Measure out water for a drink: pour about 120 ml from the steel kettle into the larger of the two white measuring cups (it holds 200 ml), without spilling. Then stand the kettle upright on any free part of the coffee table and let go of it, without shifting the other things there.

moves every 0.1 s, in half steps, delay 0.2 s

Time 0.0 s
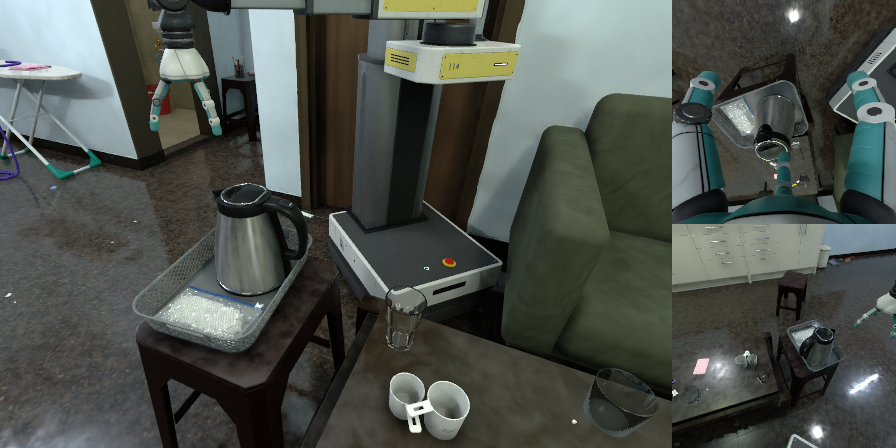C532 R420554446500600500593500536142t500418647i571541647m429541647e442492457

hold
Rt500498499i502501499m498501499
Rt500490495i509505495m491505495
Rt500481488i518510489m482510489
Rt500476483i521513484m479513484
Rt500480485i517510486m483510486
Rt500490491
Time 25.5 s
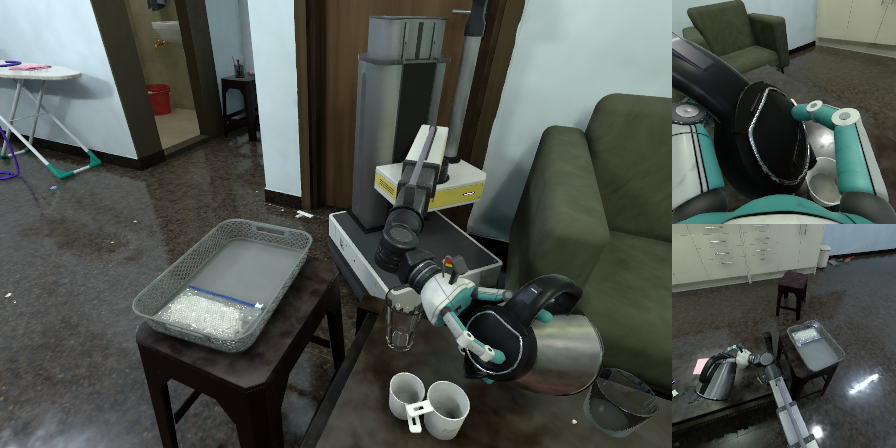C532 R562606334556517419430562464100t500421646i513512641m437543647e537596408

Rt503531505
Rt502530506i500499500m526452502
Rt502529505i501504502m527451501
Rt502529505i501505502
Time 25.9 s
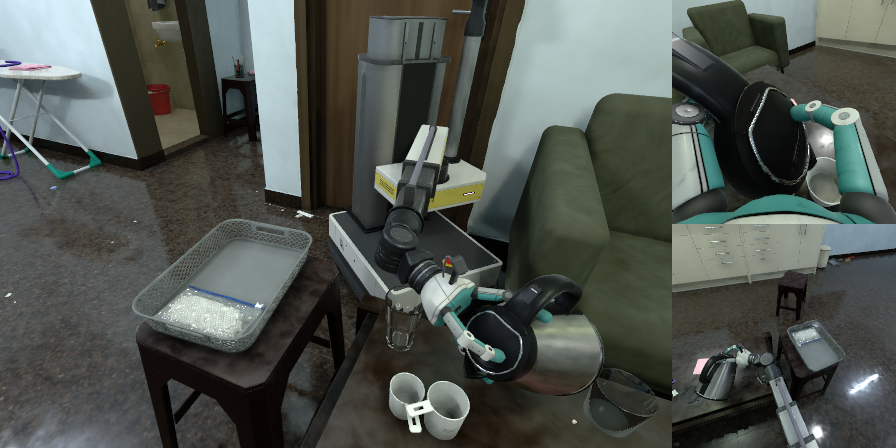C532 R562606334556517419430562464098t500421646i513509640m437543647e537596408

Rt502529506i500503501
Rt502529505
Rt503531505i493490493m529454502
Rt503531505
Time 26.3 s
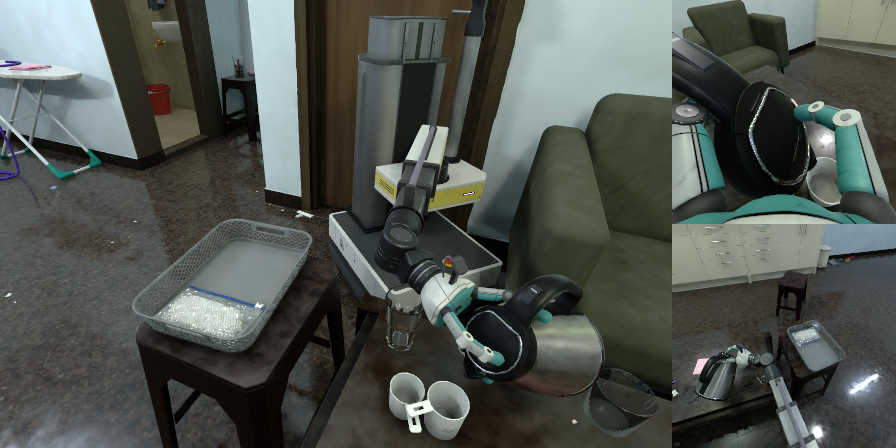C532 R562606334556517419430562464100t500421646i513514642m437543647e537596408

Rt502529505i500499500m527452501
Rt502529505i501505502m527451501
Rt502529505i501506503
Rt502529505i500504501
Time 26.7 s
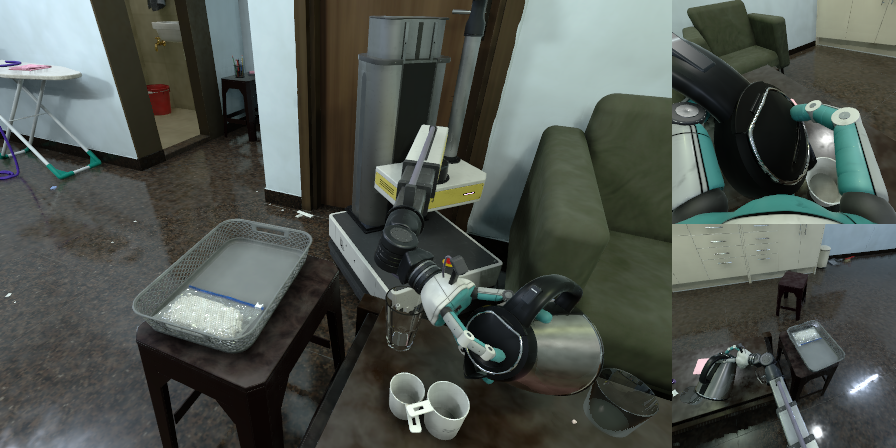C532 R562606334556517419430562464098t500421646i513510640m437543647e537596408

Rt503531506i493490494m529454502
Rt503531505
Rt502529505i500499499m527452501
Rt502529505i501505502m527451501
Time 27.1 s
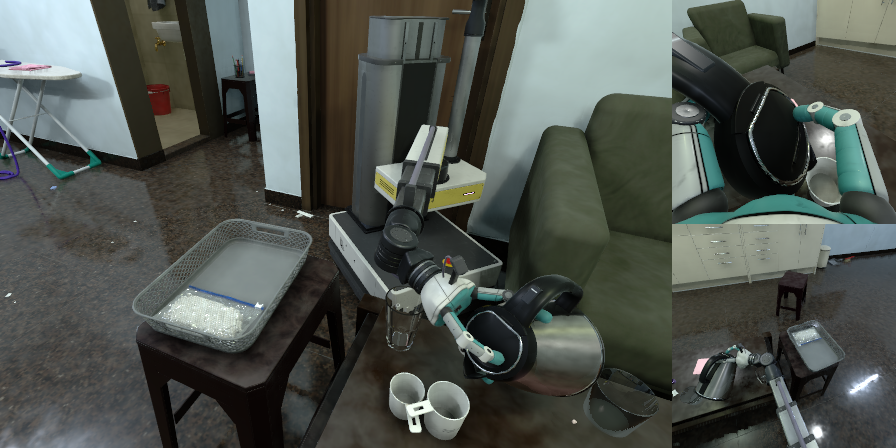C532 R562606334556517419430562464100t500421646i513513641m437543647e537596408

Rt502529505i501506502
Rt503529505i500504501
Rt503531505i493490494m529454502
Rt503531506
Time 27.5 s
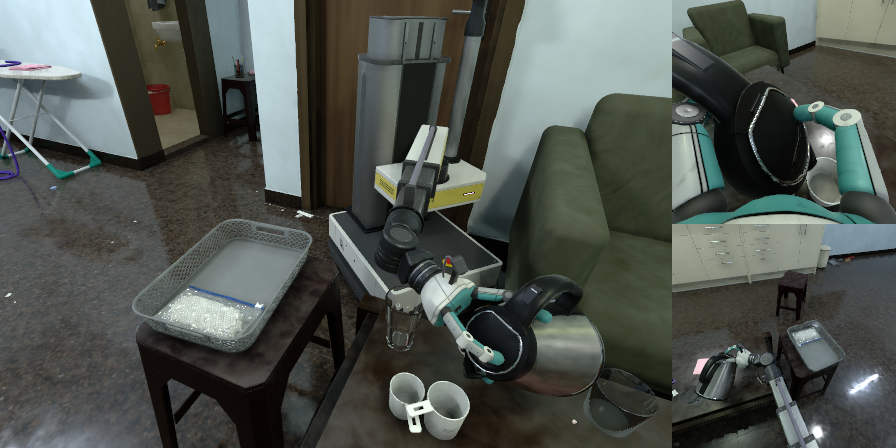C532 R562606334556517419430562464100t500421646i513514642m437543647e537596408

Rt503529505i500499500m527452501
Rt503529505i501505502m527451501
Rt503529505
Rt503529505i500503501
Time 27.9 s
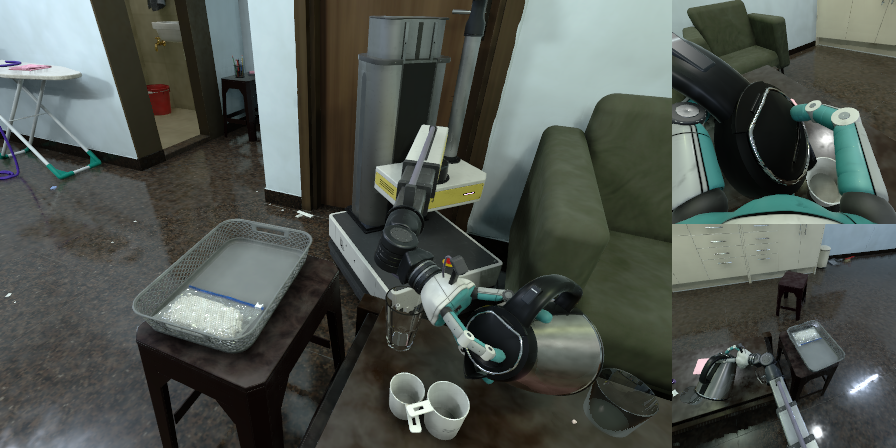C532 R562606334556517419430562464098t500421646i513510640m437543647e537596408

Rt503531505i493490494m528454502
Rt503531506
Rt503529505i500499500m527452501
Rt503529505i501505502m527451501
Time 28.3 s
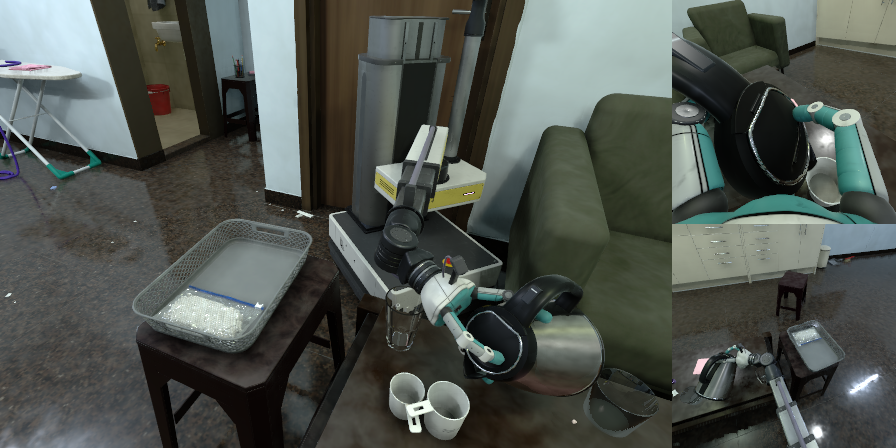C532 R562606334556517419430562464098t500421646i512511640m437543647e537596408

Rt503529505
Rt503529505i500504501
Rt503531506i493490494m528454502
Rt503531505
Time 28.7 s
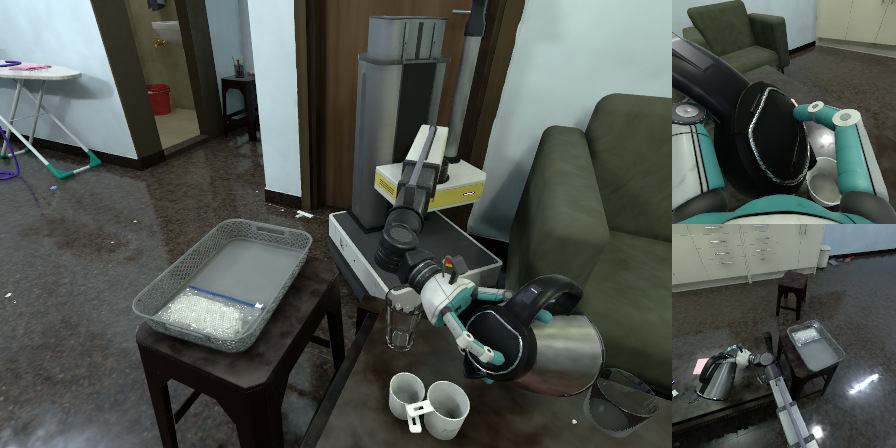C532 R562606334556517419430562464100t500421646i513513642m437543647e537596408

Rt503529505i500499499m526452501
Rt503529505i501505502m527451501
Rt503529505i501506502
Rt503529505i500504501
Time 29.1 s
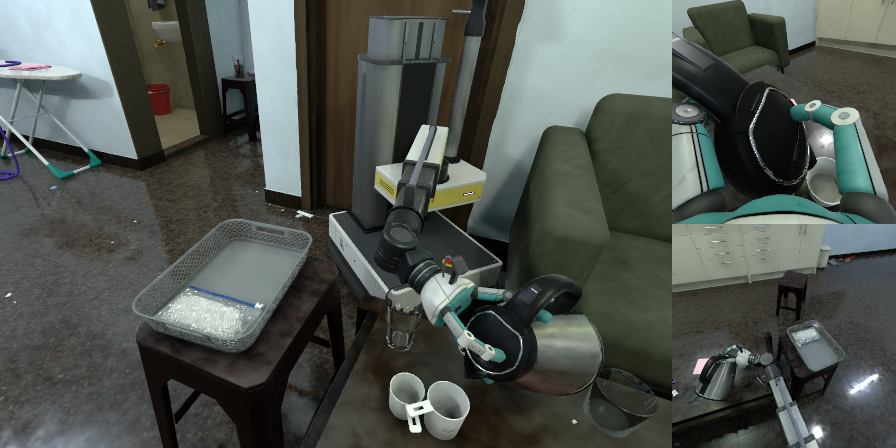C532 R562606334556517419430562464098t500421646i513510640m437543647e537596408

Rt503531505i493490494m528454502
Rt503531505
Rt503529505i500499500m526452501
Rt503529505i501505502m527451501
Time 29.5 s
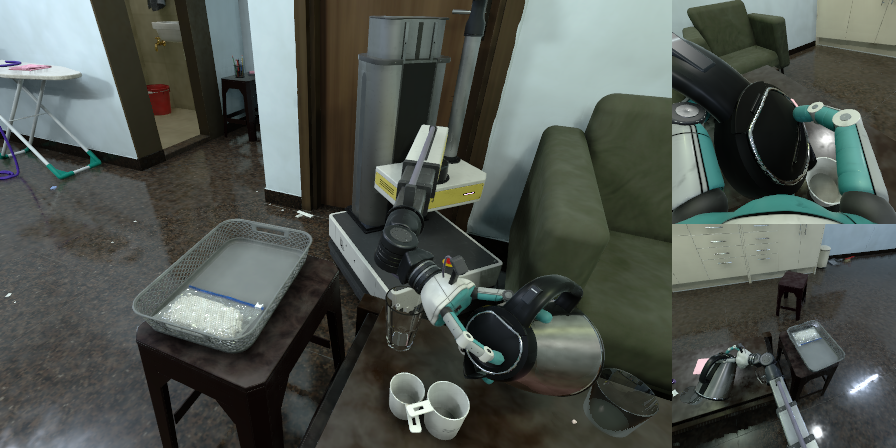C532 R562606334556517419430562464098t500421646i512511640m437543647e537596408

Rt503529505
Rt503529505i500503501
Rt503531505i493490494m528454502
Rt503531505
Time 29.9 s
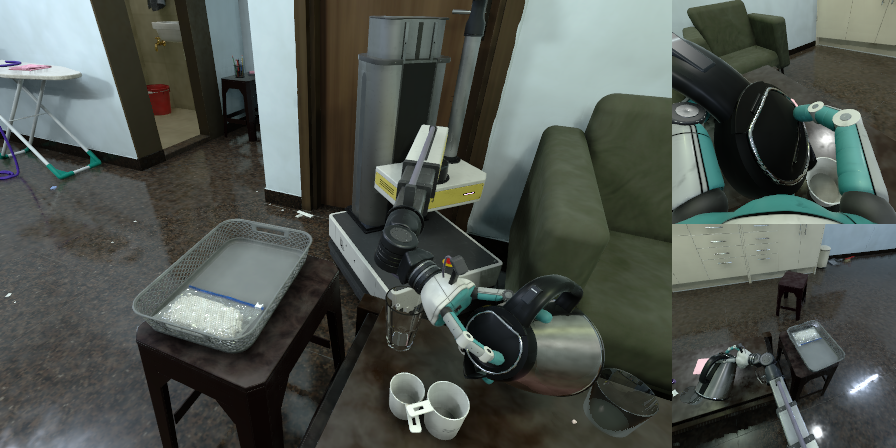C532 R562606334556517419430562464100t500421646i513514642m437543647e537596408

Rt503529505i500499500m526452501
Rt503529505i501505502m527451501
Rt503529505
Rt503529505i500503501
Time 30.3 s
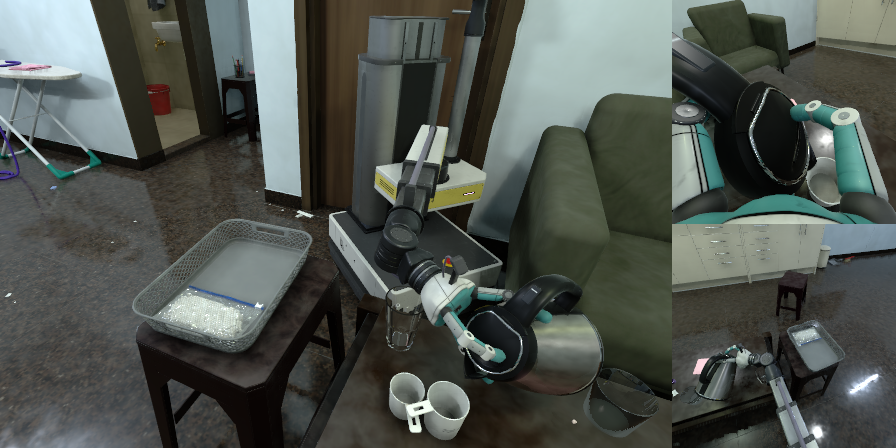C532 R562606334556517419430562464098t500421646i513510640m437543647e537596408

Rt503531505i493490493m528454502
Rt503531505
Rt503529505i500499500m526452501
Rt503529505i501505503m527451501
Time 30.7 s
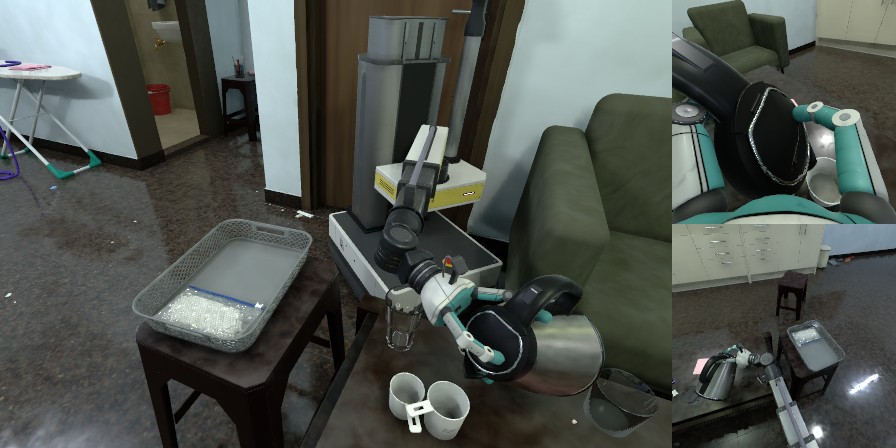C532 R562606334556517419430562464098t500421646i512511640m437543647e537596408

Rt503529505i501506503
Rt503529505i500504501
Rt503531505i493490493m528454502
Rt503531505
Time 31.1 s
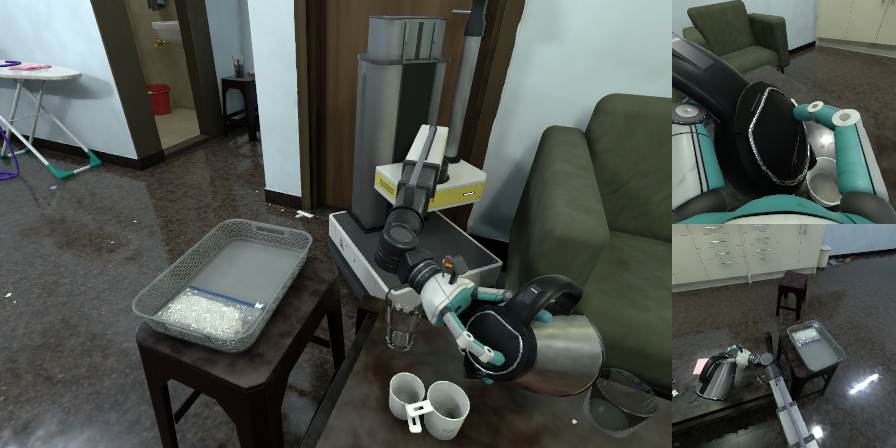C532 R562606334556517419430562464100t500421646i513513642m437543647e537596408

Rt503529505i500499499m526452501
Rt503529505i501505502m527451501
Rt503529505i501506503
Rt503529505i500504502
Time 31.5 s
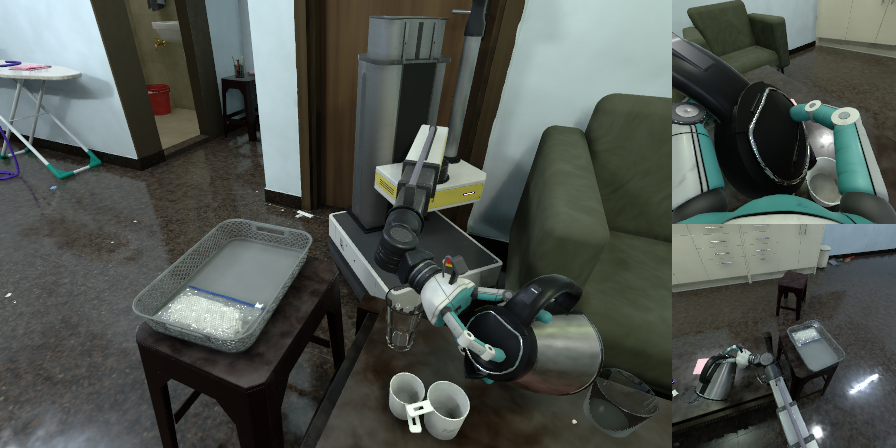C532 R562606334556517419430562464098t500421646i513509639m437543647e537596408

Rt503531505i493491494m528454502
Rt503531505i493489493
Rt503529505i500499499m526452501
Rt503529505i501504502m527451501
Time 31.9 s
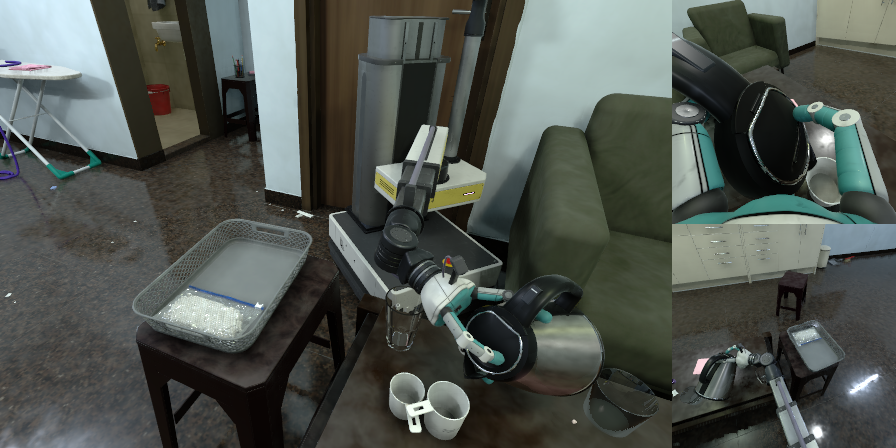C532 R562606334556517419430562464098t500421646i512511640m437543647e537596408

Rt503529506i501506503
Rt503529505
Rt503531505i493491494m528454502
R498498502508500491500t503531505i493489493
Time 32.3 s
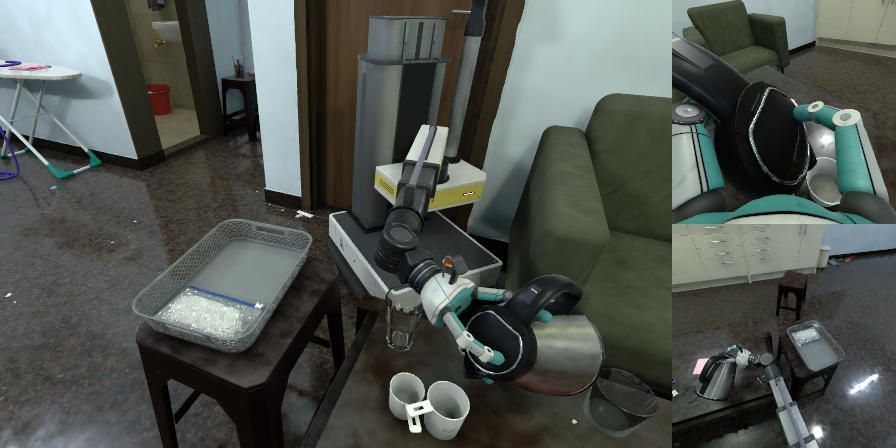C532 R562606334556517419430562464100t500421646i513513641m437543647e537596408

R498500502508500489500t503529505i500498499m526452501
R498500500511500488500t503529505i501504502m527451501
R498500500511500486500t503529505i501506502
R498500500511498488500t503529505i500504501
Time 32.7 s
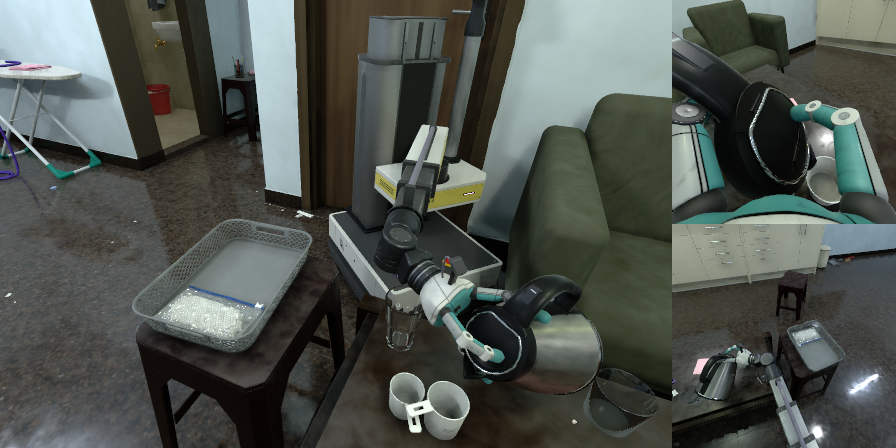C532 R561606334556517419430563465098t500421646i513510640m437543647e536596408

R498500502511498488500t503529505i499501500
R498500502511498488500t503531505i493489493m528454502
R498498502511500488500t503531505
Rt503529505i500499500m526451501
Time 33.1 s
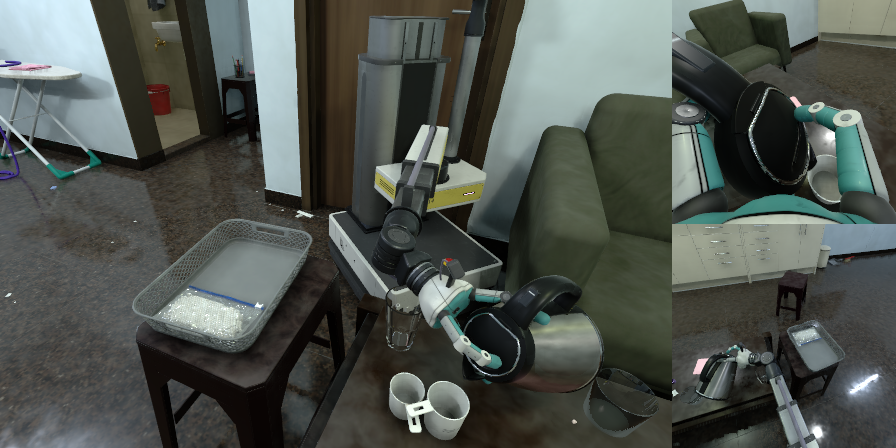C532 R561607334557518420433566466100t500421646i513515642m437543647e535596407

Rt503529505i502505503m527451501
Rt503529505i501506503
Rt503529505i500504501
Rt503531505i493490493m528454502
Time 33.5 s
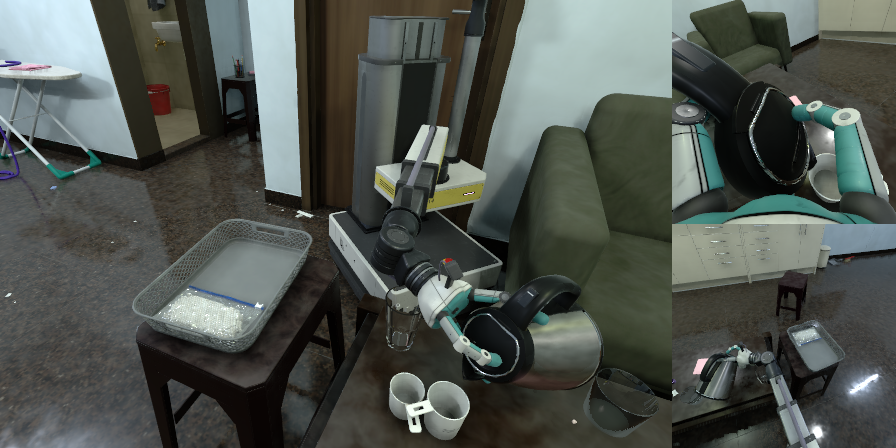C532 R561607334558518420434567467100t500421646i513513641m437543647e535596407

Rt503531505
Rt503529505i500499499m526451501
R500496500508500489500t503529505i501505503m527451501
R498496500509500487500t503529505i501506503
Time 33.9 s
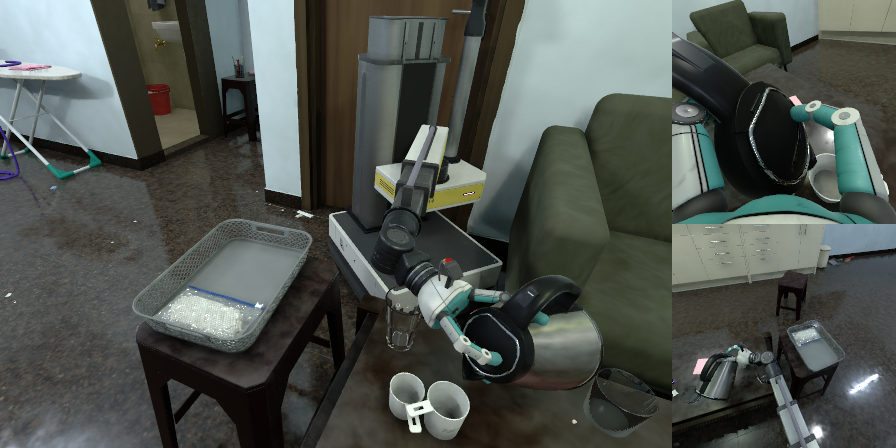C532 R561607334558518420433567467098t500422646i512509639m437543647e535596407

Rt503529506i500504502
Rt503531505i493490493m528454502
Rt503531505
R500496502t503529505i500499499m526451501
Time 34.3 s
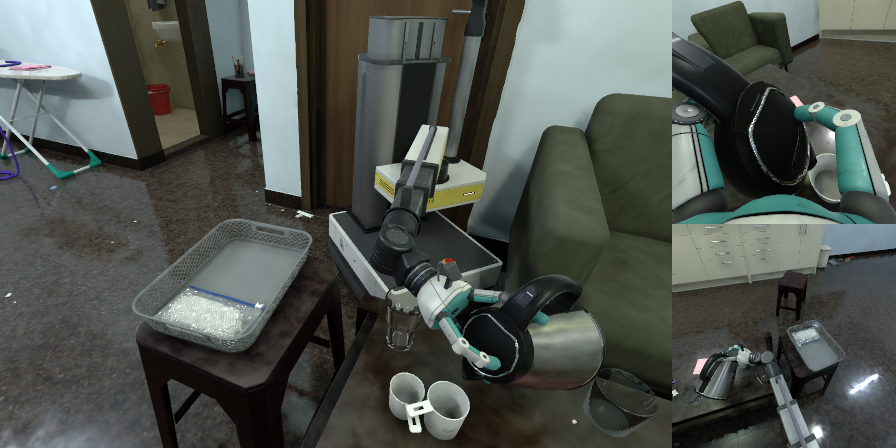C532 R561607334558518421435568468101t500421646i513515642m437543647e535596406

Rt503529505i501505502m527451501
Rt503529505i501506503
Rt503529505
R498496502508500489500t503531505i493490494m528454502
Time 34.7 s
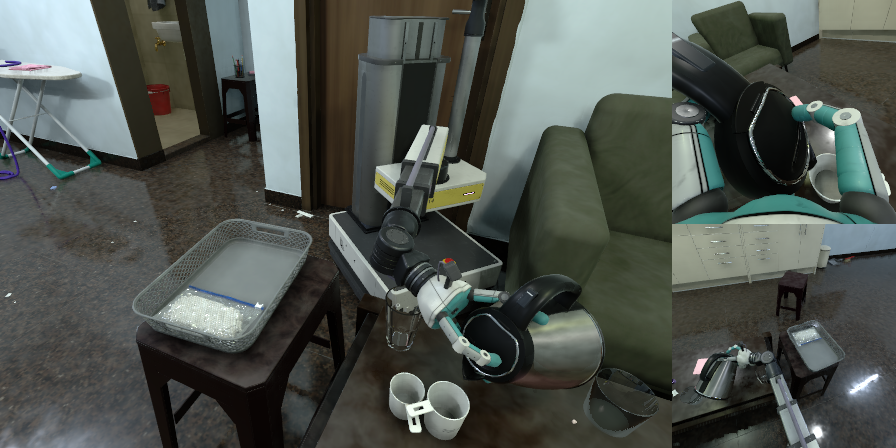C532 R561607334558518421435568468099t500421646i513513641m437543647e535596406

R498496500509500487500t503531505
Rt503529505i499498499m526451501
Rt503529505i501505502m527451501
R500496502t503529505
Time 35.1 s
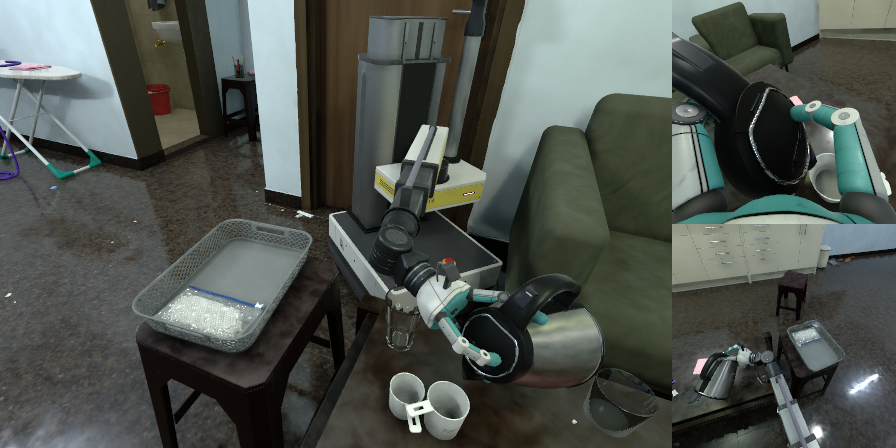C532 R560607334558518421436570469098t500422646i512509640m437543647e534596406

Rt503529505i500504501
Rt503529505i499501500
R500496502t500539504i484484487m546467498
Rt500549497i483483487m549465494
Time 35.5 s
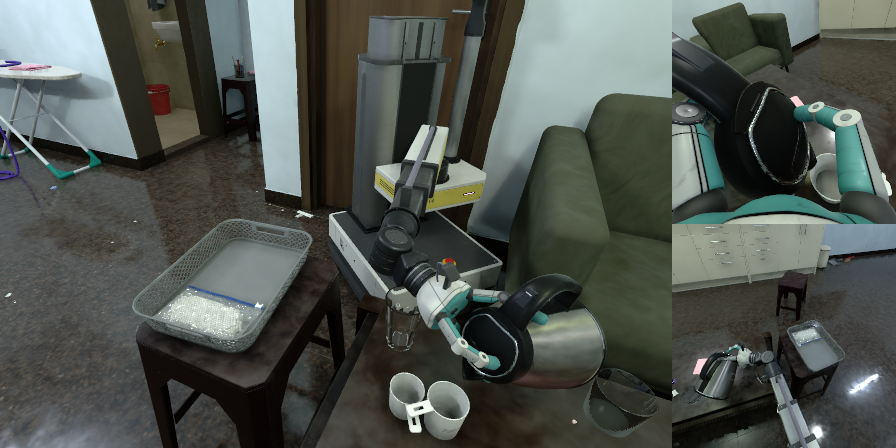C532 R560607334558518421436570468100t500421646i513515642m437543647e534596406

R498496502506500489500
R498494502
hold
Rt500541497i480483486m543457494
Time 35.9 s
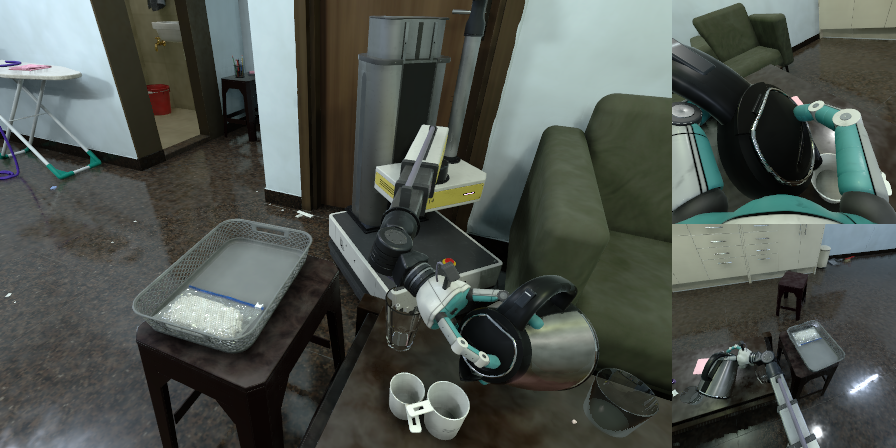C532 R560606334558518421436570469091t500431646i514513641m445549644e534596406

R500498500508500491500t500543496i479483486
hold
hold
hold
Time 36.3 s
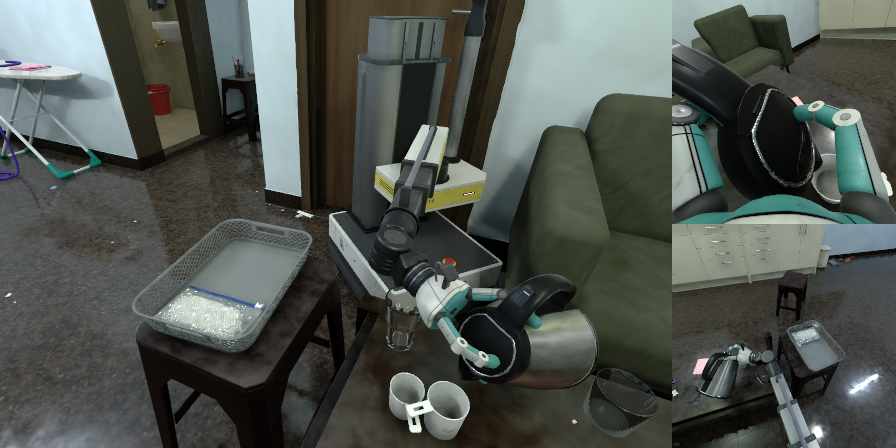C532 R560606334558517421437571469091t500432645i514513641m445549644e534596406

hold
hold
hold
hold
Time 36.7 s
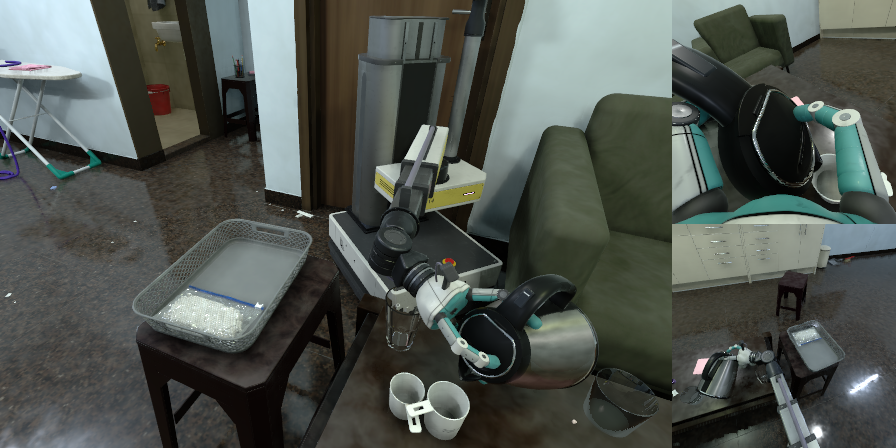C532 R560606334559517421437571469091t500432645i513513641m445550643e534596406

hold
hold
hold
hold
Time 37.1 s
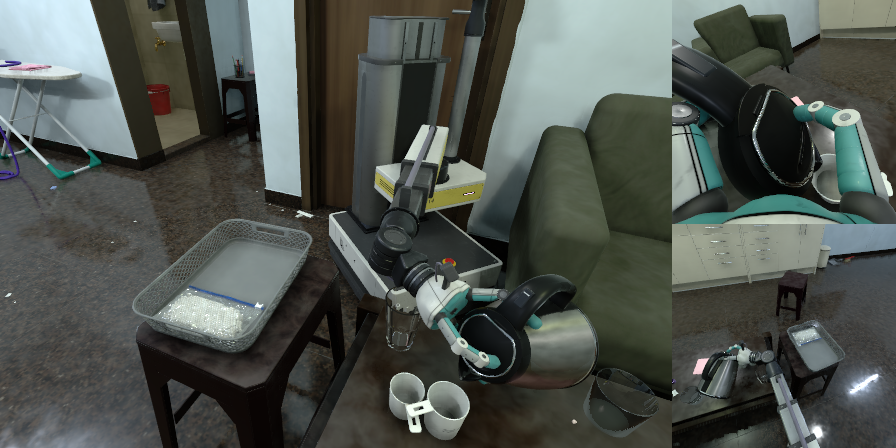C532 R560606334558517421437571469091t500432645i513513641m445550643e534596406

hold
hold
hold
hold
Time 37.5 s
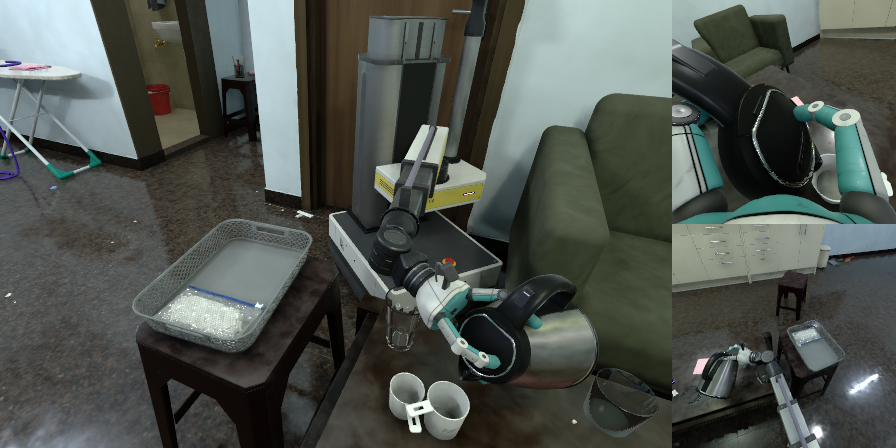C532 R560606334559517421437571469091t500432645i513513641m445550643e534596406

hold
hold
hold
hold
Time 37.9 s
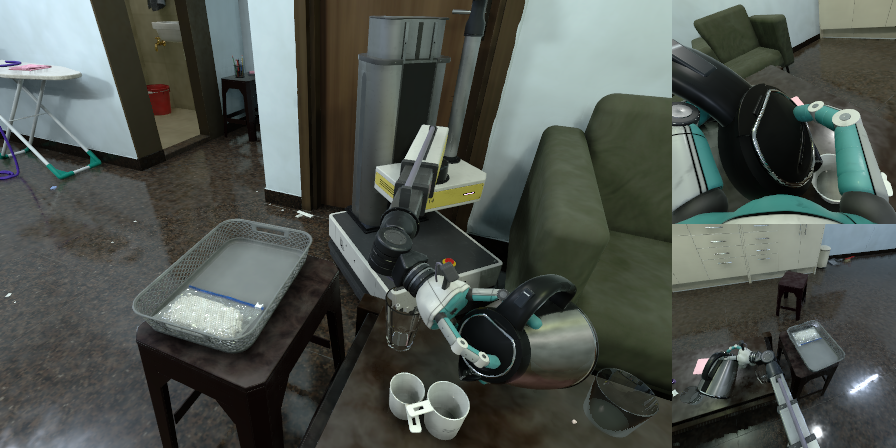C532 R560606334559517421437571469091t500432645i513513641m445550643e534596406

hold
hold
hold
R502498502508500491500
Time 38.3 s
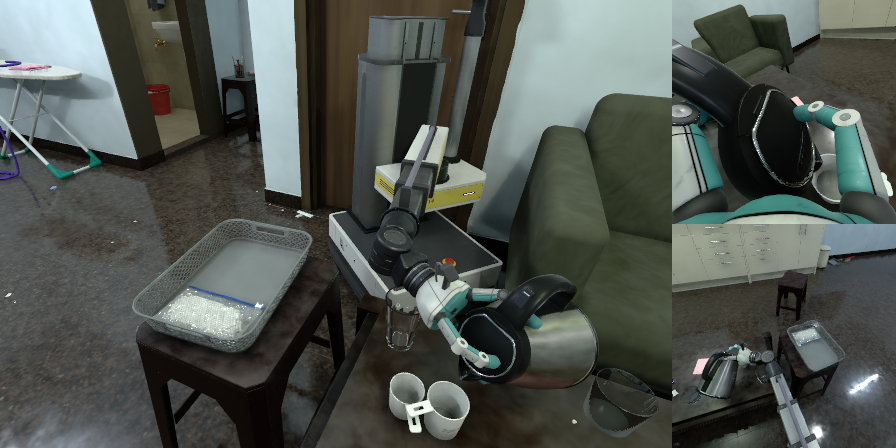C532 R560606334559517421437571469091t500432645i513513641m445550643e534596406

R501500504510500490500
R503504505512500490500
R503504505512500490500
R505504503512500490500
